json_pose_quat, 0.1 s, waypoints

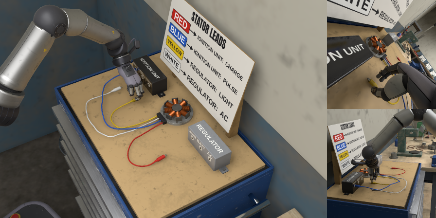R 500 -257 30, 0 0 -100, -22 -97 0, 22, tips 13 22 104, 20 57 106, 6 57 106, -8 34 55. Base. Camera -227 -1091 1067, 51 49 -71, 69 -72 0
{"arm": {"position": [0.500, -0.257, 0.030], "rotation": [0.000, -0.994, 0.112, 0.000], "gripper": 0.022, "thumb": [0.013, 0.022, 0.104], "index": [0.020, 0.057, 0.106], "middle": [0.006, 0.057, 0.106], "ring": [-0.008, 0.034, 0.055]}, "base": [0.000, 0.000, 0.000]}

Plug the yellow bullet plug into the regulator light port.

{"arm": {"position": [0.499, -0.259, 0.019], "gripper": 0.021, "index": [0.020, 0.056, 0.105]}}
